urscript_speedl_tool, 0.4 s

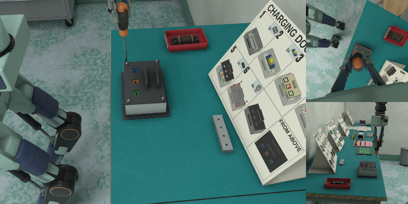R -92 447 757, 0 100 -1, 73 1 69, 31. Base. Camera 687, 0 74 68, 100 0 0

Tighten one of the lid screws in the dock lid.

speedl(in_tool([0.000, -0.007, 0.028, -0.02, 0.00, -0.58]), a=5)
rq_move(255)
set_base([0.000, 0.000, 0.000])
